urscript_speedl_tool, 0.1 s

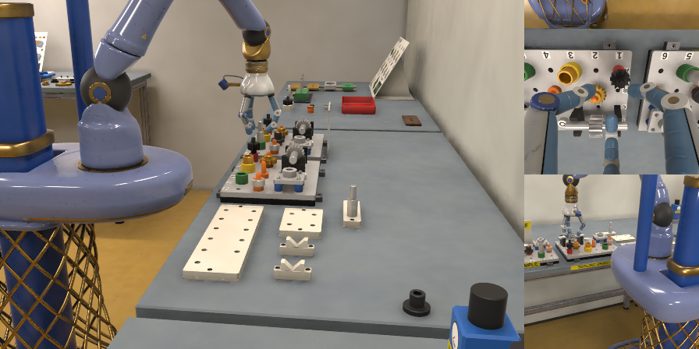R -17 333 1490, -1 100 0, 61 0 79, 47, tips 0 -31 146, 27 16 146, -27 15 146. Base. Camera 446, 0 30 95, 100 1 0

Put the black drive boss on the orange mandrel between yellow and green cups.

speedl(in_tool([-0.060, -0.019, 0.000, -0.02, 0.00, -0.56]), a=5)
rq_move(171)
set_thumb([0.000, 0.000, 0.000])
set_index([0.000, 0.000, 0.000])
set_middle([0.000, 0.000, 0.000])
set_base([0.000, 0.000, 0.00])
